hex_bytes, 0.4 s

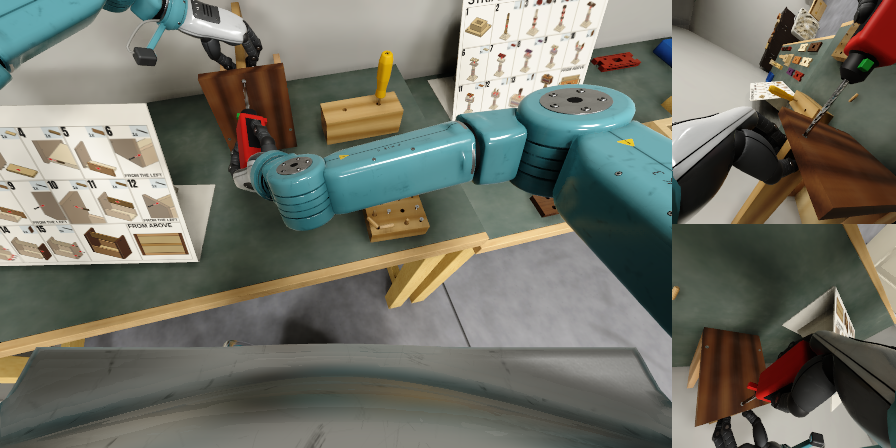R -142 371 362, -23 3 97, -67 72 -18, 34, tips 7 23 123, 27 69 125, 6 76 126. L -186 362 545, 3 94 33, -97 11 -21, 11, tips 15 -34 124, 20 -60 124, 4 -61 124. Base. Head 0 62. Camera 1363, 0 88 47, 100 0 0

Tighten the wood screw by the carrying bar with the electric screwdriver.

800800800800800800CCD800800800800800800800800800800800800800800800FFF800800800800800800800800800800800800800800
